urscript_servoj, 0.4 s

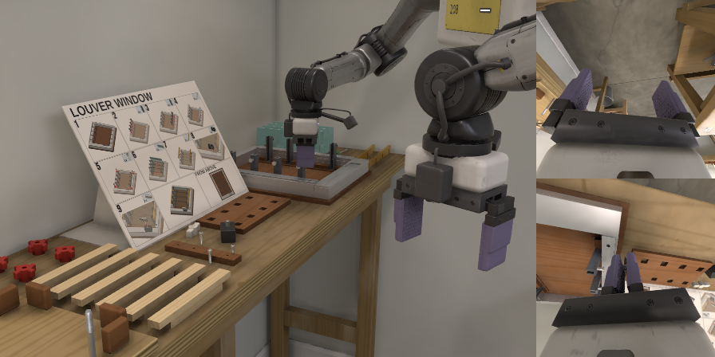R joints 3 60 -36 126 47 -85 61, 306 -325 100, 0 0 -100, 21 98 0, 8. L joints 36 92 -70 136 65 -66 85, 267 403 198, 0 0 -100, -58 82 0, 94. Torso joints 587. Base. Camera 527 1003 453, -10 -95 -28, -99 10 0
servoj([0.0493, 1.0527, -0.6306, 2.1947, 0.8235, -1.4790, 1.0604]) # right
rq_move(233) # right
servoj([0.6213, 1.6003, -1.2220, 2.3766, 1.1299, -1.1490, 1.4916]) # left
rq_move(0) # left
set_torso([0.587])
set_base([0.000, 0.000, 0.0000])

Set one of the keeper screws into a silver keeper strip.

servoj([-0.0299, 1.1292, -0.6169, 2.1761, 0.8266, -1.3650, 1.0138]) # right
rq_move(240) # right
servoj([0.6217, 1.6002, -1.2218, 2.3767, 1.1294, -1.1502, 1.4919]) # left
set_base([0.000, 0.000, -0.0001])
